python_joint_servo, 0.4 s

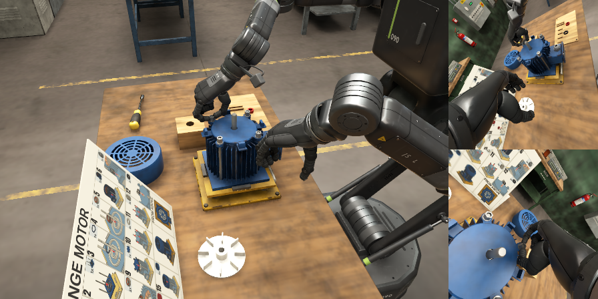R joints 93 9 -101 72 57 -68 64, 610 5 182, 2 -13 -99, 99 11 0, 2, tips 17 34 106, 20 58 108, 7 45 63, -10 43 56, -22 42 51. L joints 50 49 -24 95 82 -89 -28, 498 289 243, 0 0 -100, -57 82 0, 59, tips 15 -10 125, 21 -84 126, 4 -84 125, -13 -85 122, -28 -87 109. Torso joints 304. Base. Camera 719 756 702, -15 -76 -64, -98 20 -1
right.servo_j([1.624, 0.153, -1.754, 1.252, 0.998, -1.185, 1.126])
right.gripper.move(0.002)
right.move_thumb(0.017, 0.034, 0.106)
right.move_index(0.020, 0.058, 0.108)
right.move_middle(0.007, 0.045, 0.063)
right.move_ring(-0.010, 0.043, 0.056)
right.move_little(-0.022, 0.042, 0.051)
left.servo_j([0.877, 0.854, -0.412, 1.653, 1.424, -1.551, -0.484])
left.gripper.move(0.059)
left.move_thumb(0.015, -0.010, 0.125)
left.move_index(0.021, -0.084, 0.126)
left.move_middle(0.004, -0.084, 0.125)
left.move_ring(-0.013, -0.085, 0.122)
left.move_little(-0.028, -0.087, 0.109)
torso.move(0.304)
base.move(0.000, 0.000, 0.000)

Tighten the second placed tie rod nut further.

right.servo_j([1.623, 0.144, -1.756, 1.250, 0.993, -1.205, 1.154])
right.gripper.move(0.000)
right.move_thumb(0.021, 0.048, 0.099)
right.move_index(0.021, 0.043, 0.099)
left.gripper.move(0.060)
left.move_thumb(0.015, -0.009, 0.125)
